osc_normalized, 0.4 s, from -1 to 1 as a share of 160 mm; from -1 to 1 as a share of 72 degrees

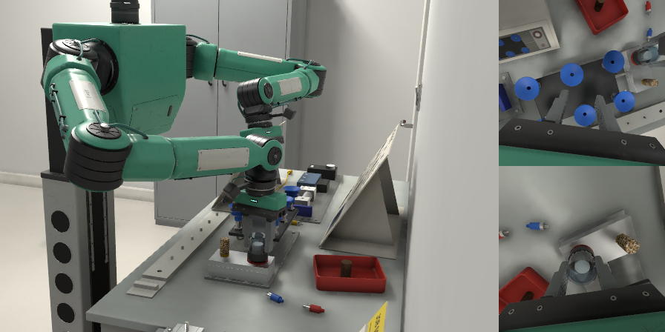R 521 -195 85, 0 0 -100, -99 15 0, 42. L 464 6 185, 26 -15 -95, -36 -93 5, 44. Base. Camera 935 -1285 575, -36 90 -26, 92 38 3

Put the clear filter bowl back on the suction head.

[0.000, 0.000, 0.000, 0.000, 0.000, 0.000, -0.04, -0.002, 0.001, 0.001, 0.000, 0.000, 0.000, 0.19, 0.000, 0.000, 0.000]
